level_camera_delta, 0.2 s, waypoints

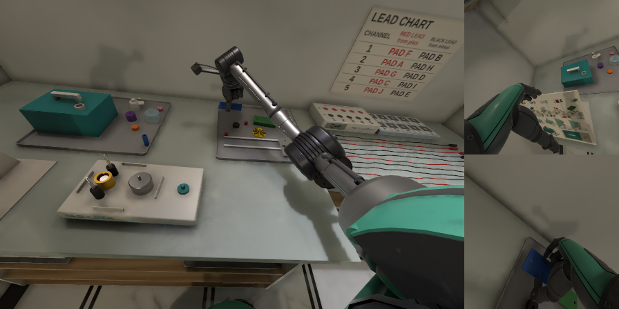R 27 344 628, 12 99 -1, 9 -1 100, 28, tips 16 18 107, 16 77 108, 6 45 63, -10 41 57, -22 42 52. L -497 37 197, 0 100 -1, 50 -1 -86, 96, tips 15 12 123, 21 -106 124, 4 -106 125, -13 -107 122, -28 -104 102. Base. Head -31 33. Camera 1217, 8 69 72, 99 -11 0

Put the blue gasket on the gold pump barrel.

R456477460499473504485t500506498i501492498m500500500r500501499l500500500 L500500500 B500500500
